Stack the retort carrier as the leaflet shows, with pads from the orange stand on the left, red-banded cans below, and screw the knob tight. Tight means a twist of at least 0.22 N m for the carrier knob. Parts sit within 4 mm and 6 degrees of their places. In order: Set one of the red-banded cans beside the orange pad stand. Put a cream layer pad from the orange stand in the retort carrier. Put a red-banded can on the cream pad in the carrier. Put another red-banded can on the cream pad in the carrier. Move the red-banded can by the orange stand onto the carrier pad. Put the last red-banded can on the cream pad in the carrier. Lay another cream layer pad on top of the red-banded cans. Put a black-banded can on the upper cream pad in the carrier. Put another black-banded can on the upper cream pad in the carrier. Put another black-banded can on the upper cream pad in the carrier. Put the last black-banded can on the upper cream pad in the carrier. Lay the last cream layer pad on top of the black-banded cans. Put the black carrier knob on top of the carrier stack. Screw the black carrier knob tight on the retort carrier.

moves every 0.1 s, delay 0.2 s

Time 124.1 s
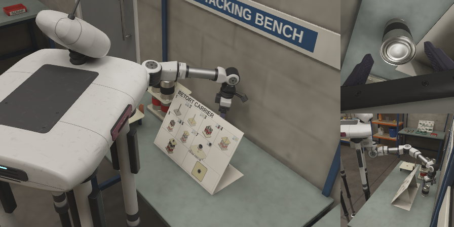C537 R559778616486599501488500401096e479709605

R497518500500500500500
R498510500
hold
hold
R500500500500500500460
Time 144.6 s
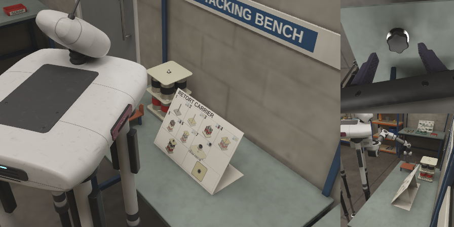C537 R403790663500600500567500574075e373693587

hold
R500511501501501500500
R500521502
R501525502
R501523501
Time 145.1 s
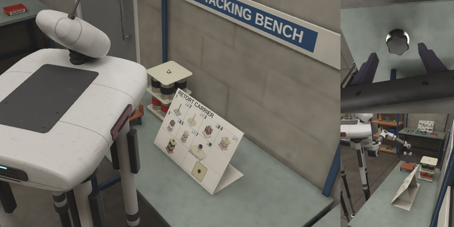C537 R403793663500600500568500573075e373694587

R501520500
R500515500
R500508500
R500503500
hold
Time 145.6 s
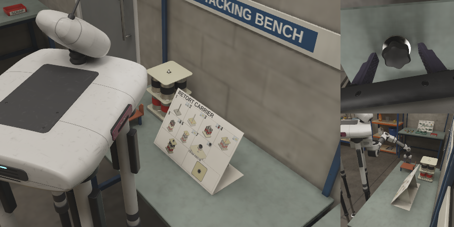C537 R403803663500600501568500573075e374701590

R500500500500500500460
R500500500500500500460
R500500500500500500460
hold
R500500500500500500460
R500500500500500500460
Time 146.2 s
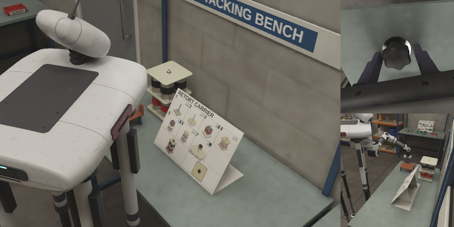C537 R403804663500600501568500573052e374702590

R500500500500500500490
R500500500500500500490
R500500500500500500490
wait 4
R500487500
R501472501500501500500
R504459503500502501500
R509454507501503502500
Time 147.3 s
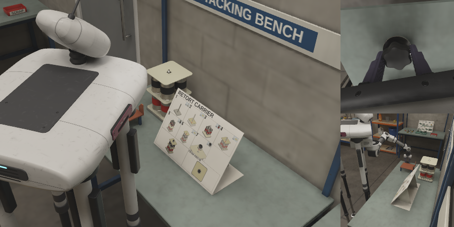C537 R403802663500600501568499573046e374700590

R517454512502505503500
R525457517502506505500e513489507
R530461522503505505500e517494512
R533465524504503505500e523492516
R535465525504500504500e524496518
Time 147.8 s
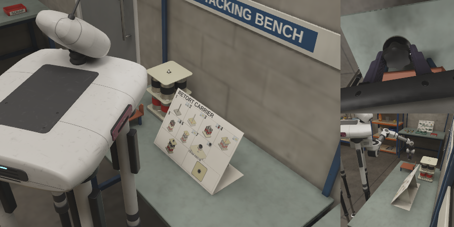C537 R412777669494600504574501567046e378689590

R536466526504497503500e526499518
R534466526504491501500
R533465525503485499500
R534463521502479496500
R537465517500474494500
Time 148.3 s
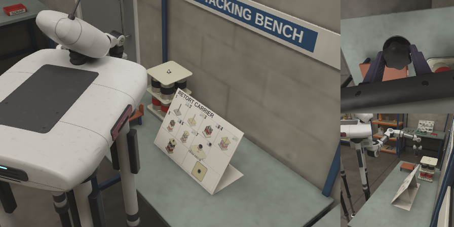C537 R431758683489599510568500573046e391687599

R542469510499471493500
R547474503498472493500
R550479497497475494500
R552484492497479495500
R552489488498483497500
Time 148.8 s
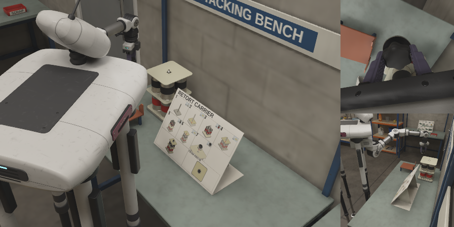C537 R453742689496600504525497597046e410684607

R551492484498486498500
R551494481498487499500
R551496479499489499500e520501503
R548498478500490500500e517503503
R542500480500492500500
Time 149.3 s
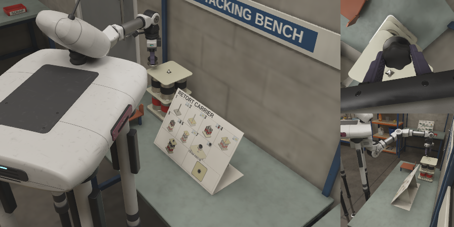C537 R478737682500600500498500600046e425682609

R532503484500494500500
R520506489500496500500
R509505495
hold
hold
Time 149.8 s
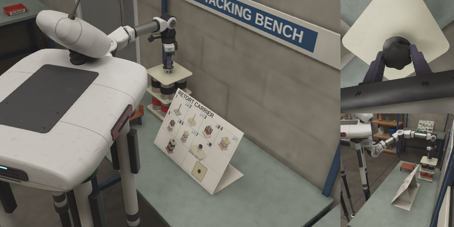C537 R499738673500600500484500599046e433682610

hold
R500501500
R500503500
R501505500
R501505500
R500505500
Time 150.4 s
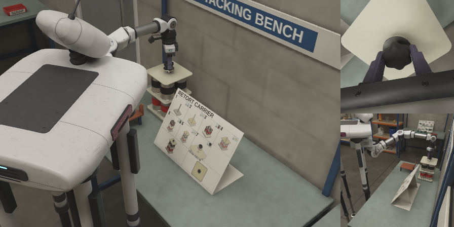C537 R499739673500600500484500599046e433683610

R499504500
R499504500
R500504500
R500503500
hold
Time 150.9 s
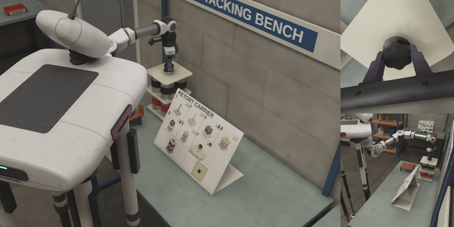C537 R499742673500600500484500599046e433684610

R500500500
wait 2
R500500500500523500500
R500500500500546500500
R500500500500555500500
R500500500500556500500
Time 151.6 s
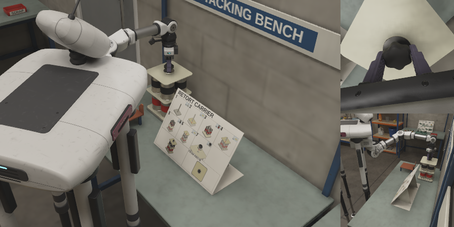C537 R499742673500600500507500600046e433685611

R500501500500556500500
R500501500500556500500
R500501500500556500500
R500501500500556500500
R500501500500556500500
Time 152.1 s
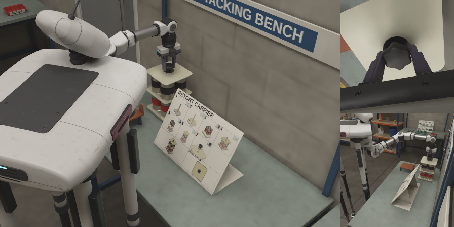C537 R499742672500600500585500553046e432689612

R500501500500556500500
R500501500500556500500
R500501500500556500500
R500501500500556500500
R500501500500556500500
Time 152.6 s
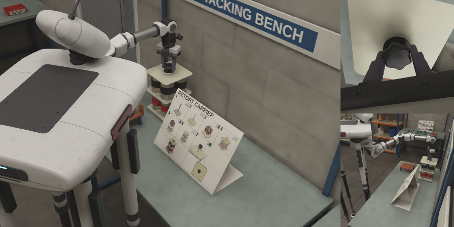C537 R498743673500600500583500444046e431692613

R500501500500556500500
R500501500500556500500
R500501500500555500500
R500501500500555500500
R500501500500556500500
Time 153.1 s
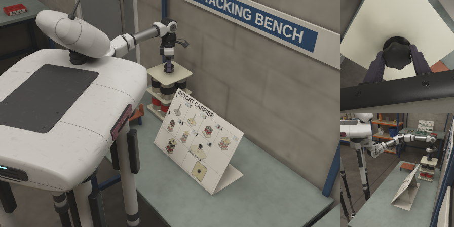C537 R498743673500600500493500400046e431695614

R500501500500556500500
R500501500500556500500
R500501500500556500500
R500501500500556500500
R500501500500556500500
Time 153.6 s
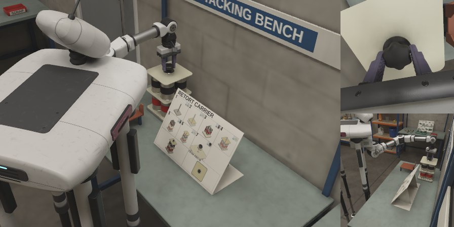C537 R499743673500600500411500455046e431697614

R500501500500556500500
R500501500500552500515
R500501500500533500500
R500501500500512500500
hold
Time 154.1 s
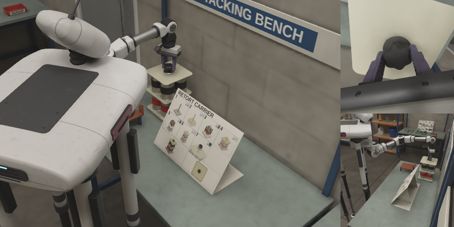C537 R499743673500600500410500544046e431698615

hold
hold
R500499500500496500500
R500500500500478500500
R500500500500458500500
